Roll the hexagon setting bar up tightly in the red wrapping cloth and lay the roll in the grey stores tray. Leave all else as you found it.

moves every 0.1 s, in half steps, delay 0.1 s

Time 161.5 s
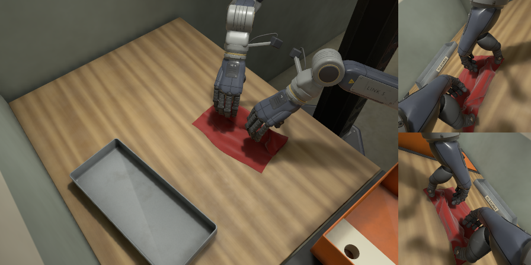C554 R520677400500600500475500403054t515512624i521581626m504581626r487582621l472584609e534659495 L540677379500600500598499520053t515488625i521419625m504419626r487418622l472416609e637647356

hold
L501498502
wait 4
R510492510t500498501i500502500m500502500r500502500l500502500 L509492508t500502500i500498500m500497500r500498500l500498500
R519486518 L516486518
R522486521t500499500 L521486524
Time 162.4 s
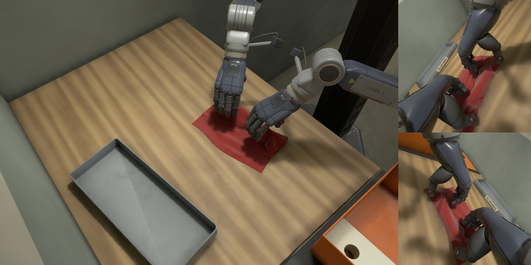C554 R521677401500600500475500403055t515512624i521581626m504581626r487582621l472584609e535660495 L541677379500600501598499520054t515488625i521418625m504419626r487418622l472415609e637647356

R521488524 L523488523e506500498
R521494524 L523494523e507500499
R520502522 L520500522e508506504
R515508516 L514506517e507508505
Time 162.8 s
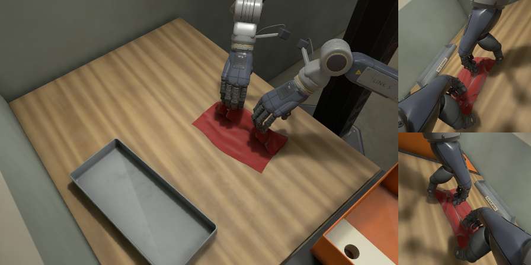C554 R526674405500600500475500403057t515511624i521583626m504583626r487584621l472586609e538662498 L546674384500600500598500520057t515489625i521417625m504416626r487416622l472414609e639647356

R509512508 L509514508
R501514502 L502516503
R498514497 L498514497
R495510494 L494508492
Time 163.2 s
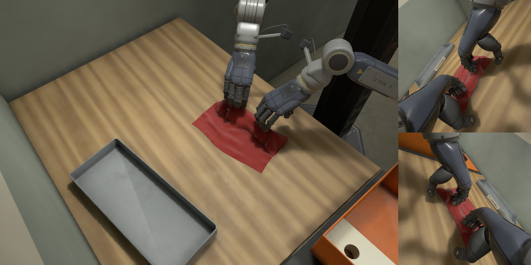C554 R528677407500600500475500403057t515511624i521583626m504583626r487584621l472586609e541664500 L547677386500600500598499520057t515489625i521417625m504416626r487416622l472414609e640649357

R494504492 L493504491
R491498492 L491500492
R490498490 L491498492
R490500490 L490498490
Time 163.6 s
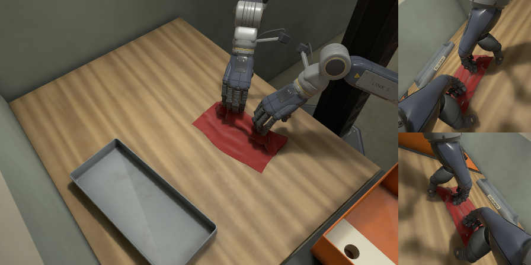C554 R526678405500600501475501403057t515511624i521583626m504583626r487584621l472586609e540663499 L546678384501600501598499520057t515489625i521417625m504416626r487416622l472414609e640649357

R491500492 L490498490
R491500492 L491500489
R491502489 L491504489
R490504487 L489504489
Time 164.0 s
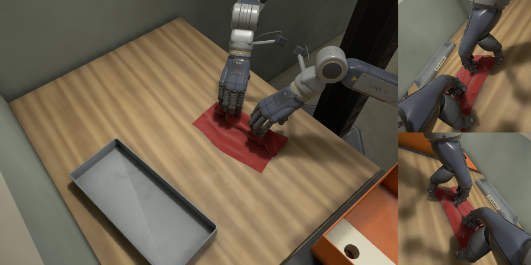C554 R524679403500600501475500403057t515511624i521583626m504583626r487584621l472586609e538662497 L543678382501600501598499520057t515489625i521417625m504416626r487416622l472414609e638648357

R489504489 L487506487
R490508490e489492496 L491508492
R493510495 L496512495
R497512500 L500514500498500501500
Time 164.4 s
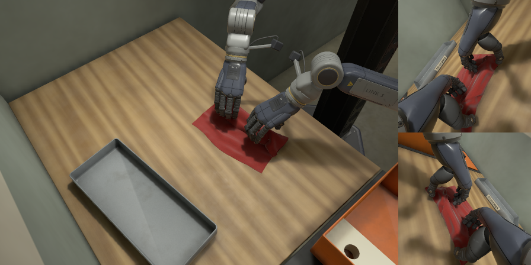C554 R521680400500600501475501403057t515511624i521583626m504583626r487584621l472586609e536661496 L540680379501600501598499520057t515489625i521417625m504416626r487416622l472414609e637648356

R501514502 L501514502e503502500
R501514502 L501512502
R500512500 L502512499
hold
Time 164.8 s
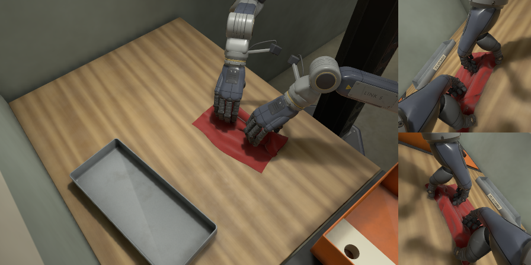C554 R521683400500600500475500403057t515511624i521583626m504583626r487584621l472586609e537662496 L540683379500600500598500520057t515489625i521417625m504416626r487416622l472414609e638649357

R501502502
hold
hold
Rt500505500i500496500m500495500r500496500l500496500 Lt500496500i500504500m500505500r500504500l500504500
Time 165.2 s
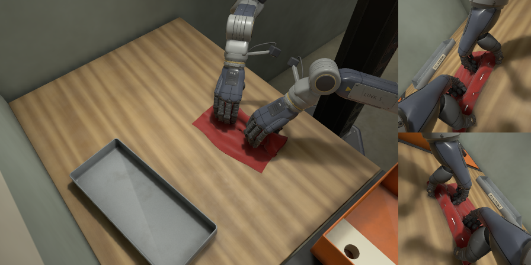C554 R520684400500600500475500403057t515511624i521583626m504583626r487584621l472586609e537662496 L540684379500600500598500520057t515489625i521417625m504416626r487416622l472414609e639649357

Rt500512500i500488500m500487500r500488500l500488500 Lt500488500i500512500m500512500r500512500l500511500
Rt500512500r500488500l500488500 Li500512500m500512500r500512500l500511500
Rt500511500i500487499m500487499r500488500l500489500 Lt500489500i500512500m500513500r500512500l500511500
Rt500510500i500486499m500488499r500488500l500488500 Lt500489500i500513500m500513500r500512500l500511500
Rt500510500i500494500m500494500r500489500l500493500 Lt500489500i500513500m500506500r500508500l500511500
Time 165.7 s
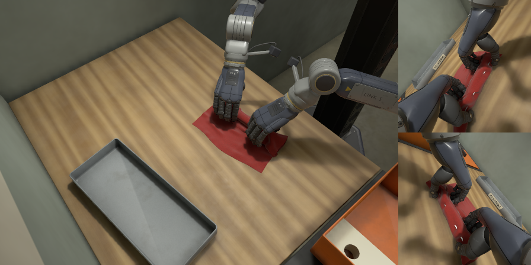C554 R520684400500600500475500403036t515521625i521574626m504570626r487571621l472573609e537662496 L540684379500600500598500520036t515479625i521427626m504429626r487429622l472426609e638649357

Rt500499499i500499499m500495500r500495500l501494500 Lt499500499i500501499m500507499r500506500l500505500
R501498502t500510498i500490498r500495500l501495500 Lt500482496i499514497m501506498r500506500l500507500
Rt501523494i500482496m500494498r500496500 Lt501469490i499521494m501510497r500506500l500506500
Rt502534489i499477494m500492496 Lt502460485i499526492m501511496
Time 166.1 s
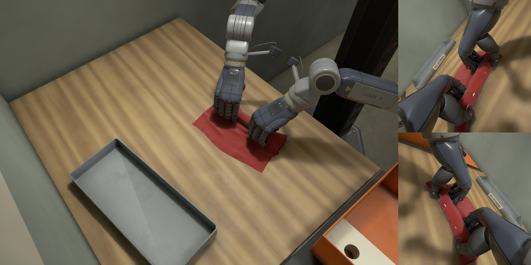C554 R521684400500600500475500403031t516521625i521572626m504562626r487562622l472564609e537662496 L540684379500600500598500520030t517478625i521428626m504438626r487438622l472436610e638649357

Rt501535487i499477493m500492496 Lt501463485
Rt499534487i499477493l500499500
Ri500477493
Rt498531487i500476493m501491497r500499500l500499500 Lt497467486r500501500
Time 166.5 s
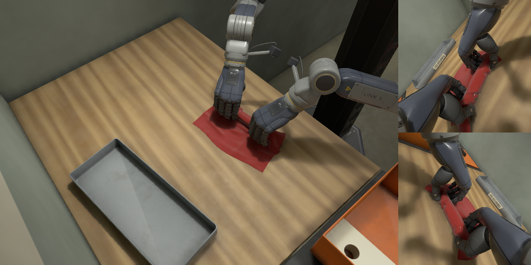C554 R520684400500600501474500403021t522529624i520570626m504561624r487558622l473561609e537662496 L540684379500600500598500521022t522471624i521431626m504439626r487443622l472441610e638649357

R500498503l500498500 L503498500t497468487i499524493l500501500
Lt497469488i499523493
R500498503t497531487i499475492m500490496r500499500 Lt496471489m500510496r500501500
R501498504t497531487 L503498498t496473490i500522494m500509496
R499498506 Lt496474491i500521494
Rt497530488 Lt496475492
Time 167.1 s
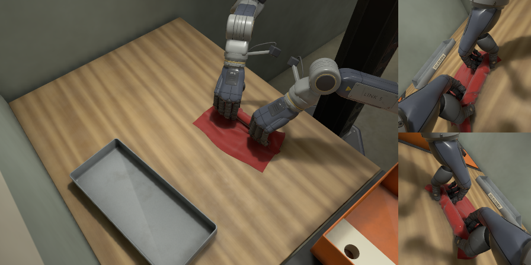C554 R520684400500600500474500403020t522530623i519570626m503561625r487557622l473558609e538662496 L540684378500600500598500520022t522471624i521430626m504438626r487444622l472442610e639649357

R498496504i501475493 L504500499t495476492i499520495m501508497
Rt496529488r500499500l500499500 Lt495477492
Rt496528489i501476493 L503498498t495478493i499519495r500501500
R498490504502500499500t495526490m501490496 L504492499502500499500t495479493l500501500
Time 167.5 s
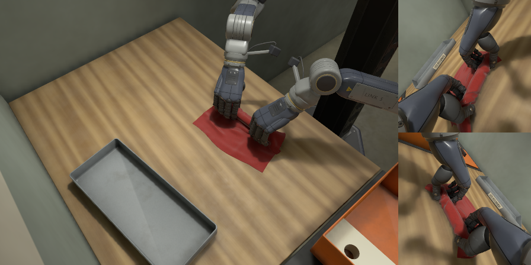C554 R520684400500600500474500403019t523531623i519570627m503561625r487556622l473558609e538662497 L541684378500600500598500520022t523471624i521430627m504438626r487444622l472442610e639649357

R498482504503500498500t495525491i501477494r500499500l500499500 L504484499502500496500
R498478504506498495500t495523492i501478494m501491497 L503478498505500493500t495480494
R498476504508498491500t494522492 L503478498508502491500
R497478502513500487500t494521493i500479494r500499500 L502480496513502487500
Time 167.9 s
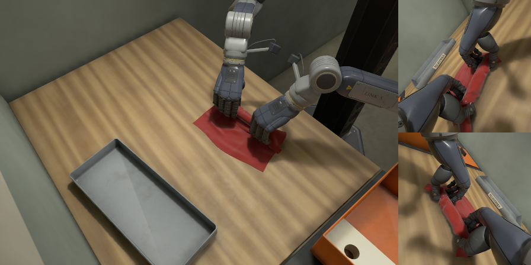C554 R520682400502600503475504403019t524531624i521570627m503561626r487555622l472557609e535660495 L541682379503600503598496521022t523471624i521430627m504438626r487445622l472443610e637648356

R496482501516500482500t493519494l500499500 L501482494516500482500
R494486499520498480500t493518494i499481495m501492497 L499486493518500478500i500518495
R494490499523498477500t493517495 L498490494520500477500
R496492501523500477500t493516495 L498492494521500478500t494481494m500507497
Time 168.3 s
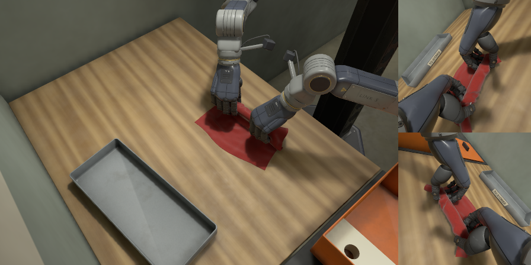C554 R520679400515598515476518405020t524531624i521570627m504561626r487554622l472556609e529654489 L541679379516598515596481519021t523471625i521430627m504438626r487445622l472443610e631643354

R496494501520500477500m500493497 L499496496521502478500e468474492
R496496501520500477500 L502498496521502478500
R496498501518500481500 L501498494518500481500
R497498502510498490500 L500498497511500489500
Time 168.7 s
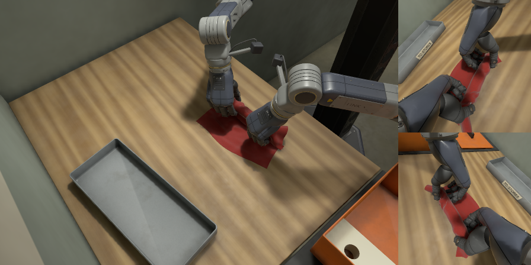C554 R520678400532590531481538409019t524531624i520570627m503560626r487554622l472556609e525647480 L541678378532590530592462514021t523471625i522430627m503439626r487445622l472443610e624639352

Lt494480494
Rt493517495
R500496503500500500500
hold
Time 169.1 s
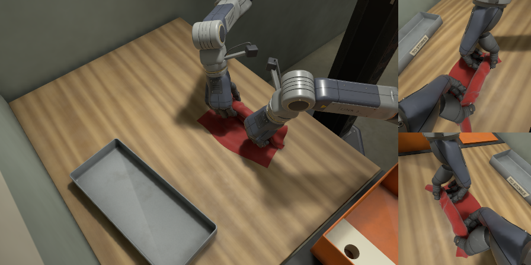C554 R520678400536587535483543411019t524531624i520570627m503560626r487554622l472556609e524645478 L541678379537586535589457513021t523471625i522430627m503439626r487445622l472443610e622638353

hold
R496500501500500497500 L502500496t494481494
R494504499 L498502494502500499500
R493506498502500499500t493516495 L497504492
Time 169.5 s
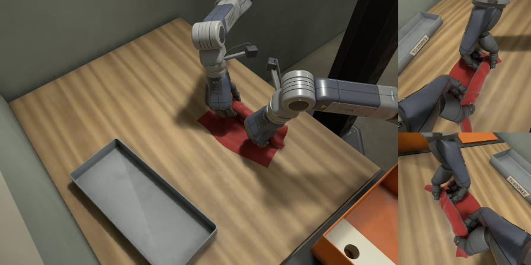C554 R520678400537586535483543412019t524531624i520570627m503560626r487554622l472556609e524645478 L541679378537586535589457513021t523471625i522430627m503439626r487445622l472443610e622638353

R492508496i501482496 L495506491
R492506496497498502500 L495506491498502504500
R493506498492498506500 L497504492495502507500
R497504500489498511500 L501504494490500510500
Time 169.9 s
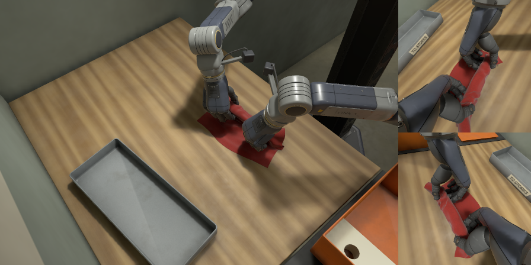C554 R519681399537586535483543412020t524531624i520570627m503560626r487554622l472556609e524645476 L539680377537586535589457512021t523471625i522430627m503439626r487445622l472443610e621638353

R500504503486500514500t492515496i500483496e501514524 L503504498485500517500
R501504504482500519500t492514496m501494498 L504502499480502520500
R502502506479498522500t492513496 L506502501479502522500
R502500509477498523500i501484496 L507502502477500523500
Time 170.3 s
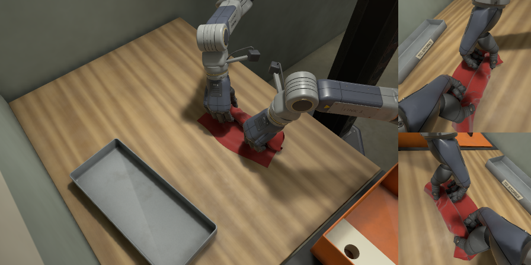C554 R518682398527593526478532408020t524530624i520570627m503560626r487554622l472556609e525649482 L539682376527593526593468516021t523471625i522430627m503439626r487445622l472443610e625641353

R502502509477500523500t492512497r500499500 L508502504479500525500
R503502508479500522500i500485496 L507500502480500523500e535516506
R503500508482498519500t492512497i500485496 L507500502482500519500
R501498504489498511500 L506500501489502511500
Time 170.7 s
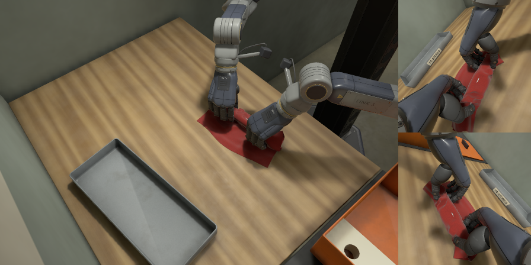C554 R518684398510599510475512404020t524529625i521569627m504559626r487554622l472556609e531656490 L539683376510599510597488520021t523471625i522430627m503439626r487445622l472443610e633645355

Rt492512497
Ri500486497 L500498497498500501500
R498498504
Rt492512497m500496499
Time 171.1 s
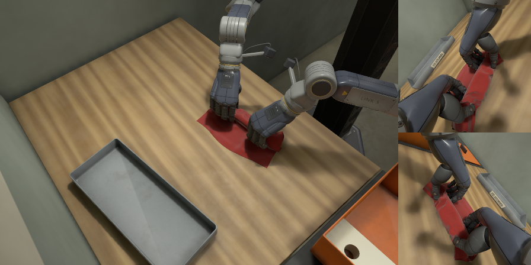C554 R518684398505600505474507404021t524528625i521569627m504559626r487553622l472556609e533658493 L539684376505600505598494521021t523471625i522430627m503439626r487445622l472443610e636647356

hold
Rt492511497l500499500
R501496504t492510498i500487497 L504496499
R502496506t492509498 L506496501
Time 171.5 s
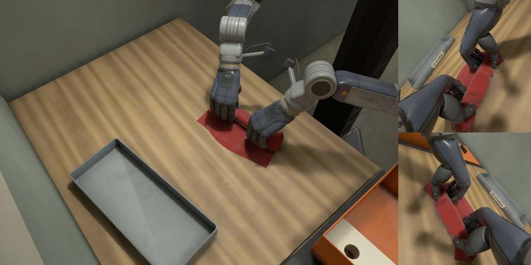C554 R518684398505600505475506404021t524528625i521569627m504559626r487553622l472556609e533659493 L539684377505600505598494521021t523471625i522430627m503439626r487445622l472443610e636647356

R503496508i500488497 L508496504
R506496511t492509498 L509496505
R507496512t492508498 L512496506
R509496511 L512496506
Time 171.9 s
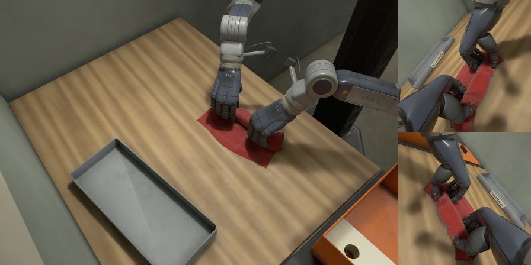C554 R519684399505600505475506404021t523527625i521569627m504559626r487553622l472555609e534659494 L540684378505600506598494521021t523471625i522430627m503439626r487445622l472443610e636647356

R506496511i500489498m500497499 L509496505
R505496509 L508498504
R503498508t493510498 L507498502
Ri500488497
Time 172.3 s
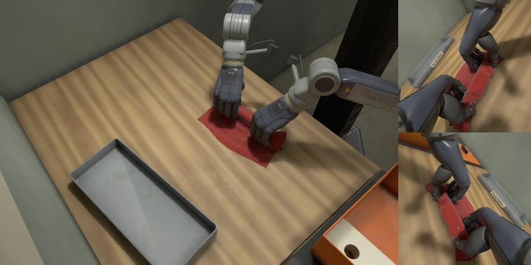C554 R521683401505600505475506403022t522526625i521569627m503558626r487553622l472555609e535660495 L542684379505600505598494520021t523471625i522430627m503439626r487445622l472443610e638648356

Rt493509498
Rt493508498i500489497r500499500
hold
R501498502500500500500 L501498502
hold
Ri500490498
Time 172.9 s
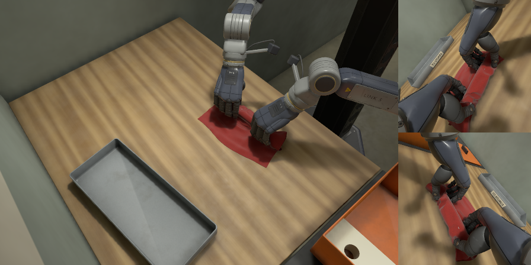C554 R521684401505600505474506404023t522525625i521568627m503558626r487552622l472555609e535660495 L542684379505600505598494521021t523471625i522430627m503439626r487445622l472443610e638648357

hold
R501498502500500500500 L501498502500500500500
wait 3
R501498502500500500500 L501498502500500500500
hold
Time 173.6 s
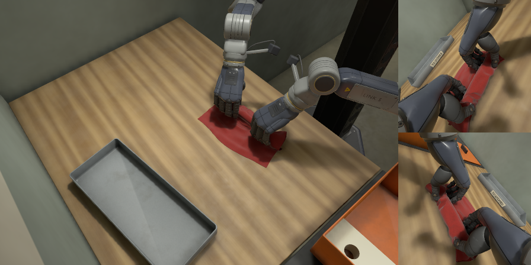C554 R521684401505600505473507404023t521525625i521568627m503558626r487552622l472555609e535660495 L542684379505600505598494521021t523471625i522431627m503439626r487445622l472443610e637648357

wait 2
Rt495509498m501498499 Lt496481494
R500498503t495504499i500496499m500504500r500507501l499506501 L503498500t494489497i499511498m501501499r500493501l500494501
R498498504498496501500t494493499i500507499m500516500r499519502l499516502 L503496498498504501500t493506500i499497499m501487500r500484501l500484502
Rt494485499i500516498m500521499r500529500l500529500 Lt493519500i499486499m501482500r500473500l499476501
R501498504500498500500t496484499i500516498r501522499 Lt493521500i500485499m500484500r500479499l500482500
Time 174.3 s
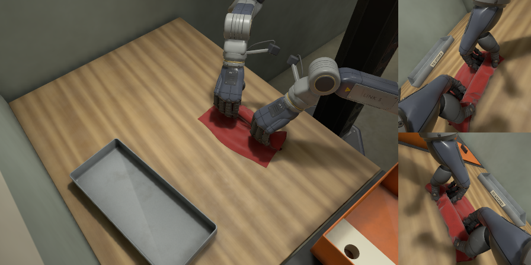C554 R521684401505600505474506404028t519523625i521570627m504563626r487560623l471561611e536660495 L542684379505600505598494521024t521472625i521429627m504436626r487439623l472437611e638648357

Rm500514499r501512499 Lt497517499i500487498m500486499l501486498
R501498502t500495500i500504500m500508500r500507499l501507499 Lt499507499i500494499r500493499l501491498
Rt500499500 Li500499500
hold
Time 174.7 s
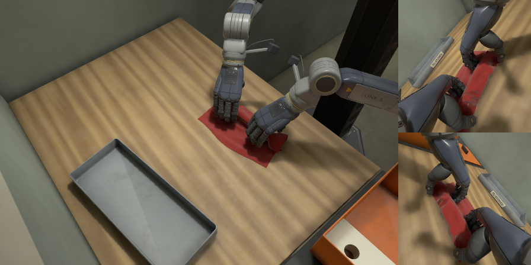C554 R521683401505600505475506403062t515508624i521586625m504584625r488582622l472585610e535660495 L542683379505600505598494520062t515492624i521414625m504416625r487417622l472415610e638648357

Lt500499500
Rr500501500 Li500501500
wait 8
R501498502 L503496500
R501494502 L503494500
R501474502 L501476502
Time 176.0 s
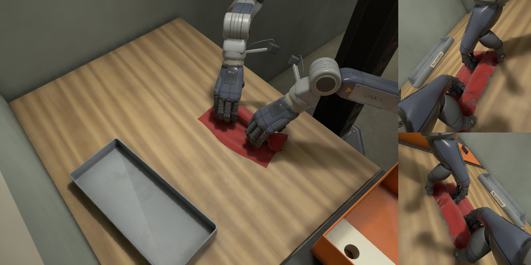C554 R521683401505600505475506403062t515508624i521586625m504585625r487586621l472588609e535660495 L542683379505600505598494520061t515491624i521415626m504415625r487414621l472412609e638648356

R503454500498502501500 L503456500
R522454498492512506500 L515442483500502500500
R540464496481524512500 L530438461498504501500
R559488494475534517500 L545448441497506502500e551476480
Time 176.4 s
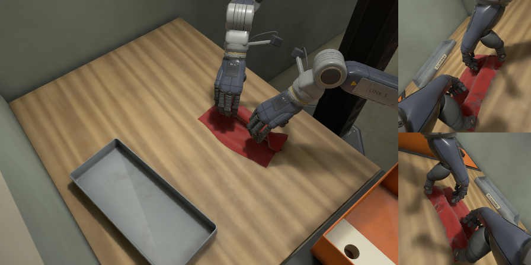C554 R522676401503600502471503404062t515508624i521586625m504585625r487586621l473588609e534659494 L543675377505600505598494520061t515491624i521415626m504415625r487414621l472412609e638645354

R571510493470540521500 L557464430497506505500e568482490
R574518490469540522500 L557474427497506505500
R569518491470540521500 L552478431495508504500
R556516494475532517500 L542482444497506502500
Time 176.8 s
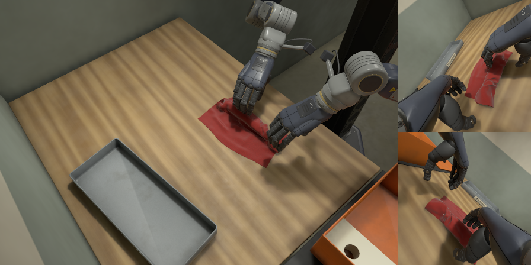C554 R536676398486597482447478418062t515508624i521586625m504585625r487586621l473588609e554671498 L554666362501600502599498515061t515491624i521415626m504415625r487414621l472412609e651642352

R542512495483524514500 L529486459498504501500
R522508498489514509500 L517492479
hold
R500500503
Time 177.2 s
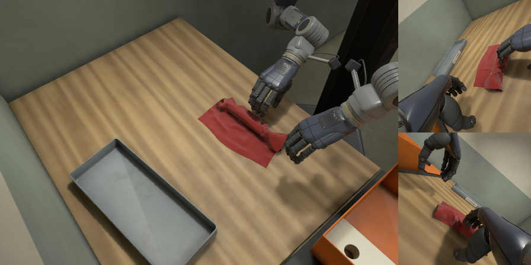C554 R545678396472592472436461434062t515508624i521586625m504585625r487586621l473588609e569674500 L561663352500600501599500512061t515491624i521415626m504415625r487414621l472412609e659641353

hold
hold
L501498502
hold
R498498504
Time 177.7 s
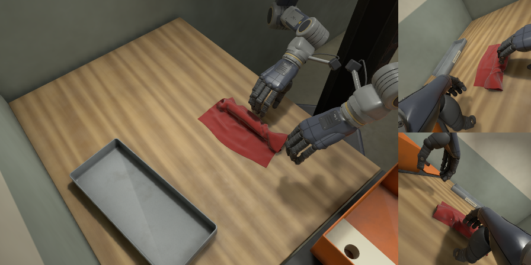C554 R545679396472592472436461434062t515508624i521586625m504585625r487586621l473588609e570674500 L561663352500600500599500512061t515491624i521415626m504415625r487414621l472412609e659641353

hold
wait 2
Rt509504501i501505500m500502500
Rt535522498i502522496m500515501r500507500l499502499
Rt553546484i504539487m500538497r499520500l497508497
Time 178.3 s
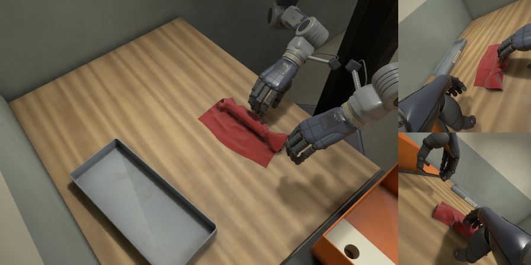C554 R545678396472592472436461434062t516509625i521586626m504585625r487586621l473588609e570674500 L561663352500600500599500512061t515491624i521415626m504415625r487414621l472412609e659641353

Rt546567466i505547476m501557483r497538492l492522489
Rt512573454i504535477m501546481r496545482l490528482
Rt489554464i502518485m501529481l491525480
Rt483530479i501507493m500512489
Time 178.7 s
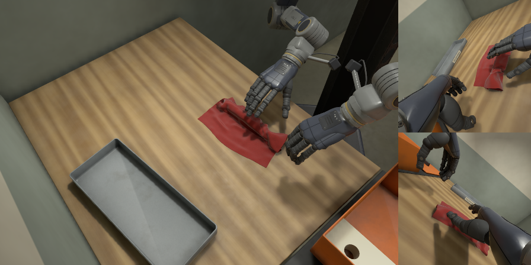C554 R545678396472592472436461434049t574574595i526636605m504641613r485623615l465608600e570674500 L561663352500600500599500512061t515491624i521415626m504415625r487414621l472412609e659641353

Rt493509493i500503496m500506494r499508492l498507492
Rt502499500m500503497r500504496l500501499
Rt520489498r499505494l500501499
Rt519490497
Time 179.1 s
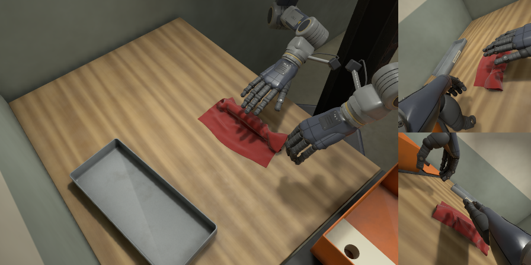C554 R545678396472592472436461434031t560602575i527643597m504653602r483642601l460622586e570674500 L561663352500600500599500512061t515491624i521415626m504415625r487414621l472412609e659641353

Rt519489496
Rt517488496r500501499
Rt515488496
Rt514488496
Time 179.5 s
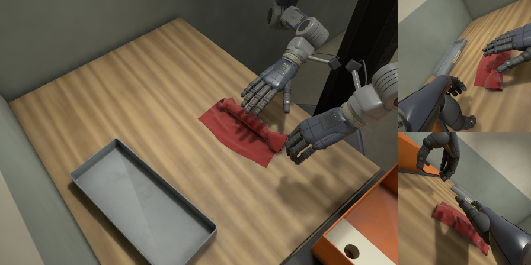C554 R545678396472592472436461434044t583589571i527643597m504654602r482644597l460623585e570674500 L561663352500600500599500512061t515491624i521415626m504415625r487414621l472412609e659641353

Rt514486495
Rt514485494
Rt512485494
Rt511484493
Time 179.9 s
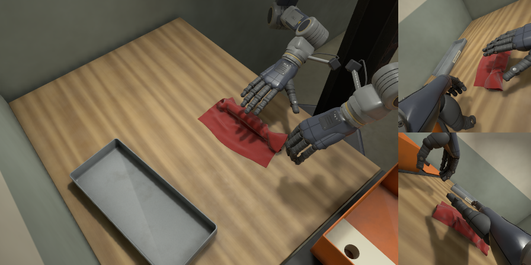C554 R545678396472592472436461434061t601573565i527643597m504654602r482645597l460623585e570674500 L561663352500600500599500512061t515491624i521415626m504415625r487414621l472412609e659641353

Rt511482492
Rt510481492
Rt509480492
R500516503t507481492
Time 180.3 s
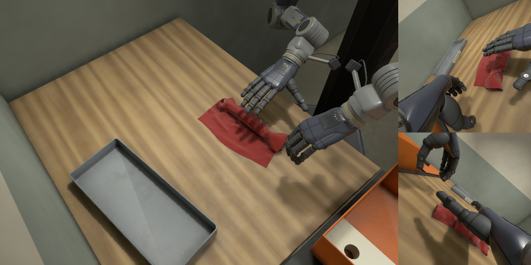C554 R545678396472592472436461434081t614552557i527643597m504654602r482645597l460623585e570674500 L561663352500600500599500512061t515491624i521415626m504415625r487414621l472412609e659641353

R498538504500498500500t505482491
R498552504500496500500t504483492
R498554501t503484492
R500550503498498501500e575494507
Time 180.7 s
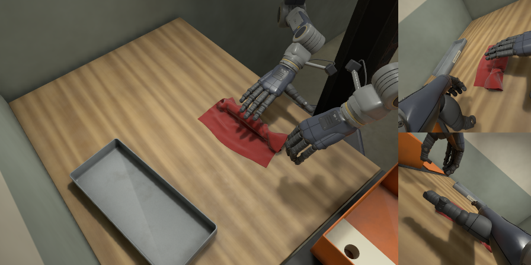C554 R544686397473592472436461433096t622530546i527643597m504654602r482645597l460623585e582675503 L561663352500600501599500512061t515491624i521415626m504415625r487414621l472412609e659641353

R500544503e558494503
R500538503e534494501
R500532503e518496501
R502520503e510498500
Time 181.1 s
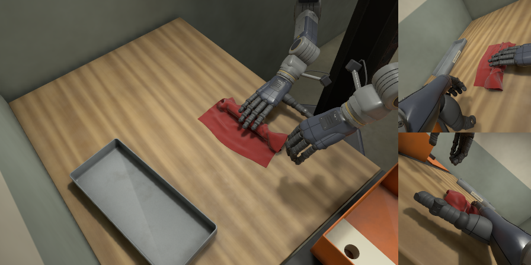C554 R544696397473592471437460433096t623519541i526643597m504653602r482645597l460623585e594674504 L561663352500600501599500512061t515491624i521415626m504415625r487414621l472412609e659641353

R502512503e502500499 L500500503
hold
hold
hold
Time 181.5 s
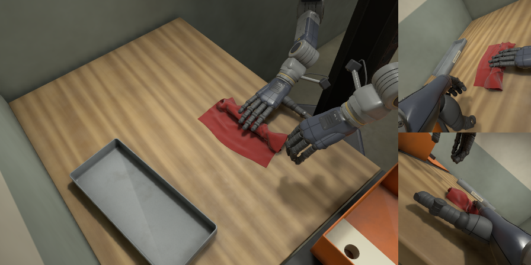C554 R544697396471591470438459433096t623519541i526645594m504654601r482646596l460626582e596673505 L561663352500600500599500512061t515491624i521415626m504415625r487414621l472412609e659641353

hold
R499508498
R492508493
R489508489
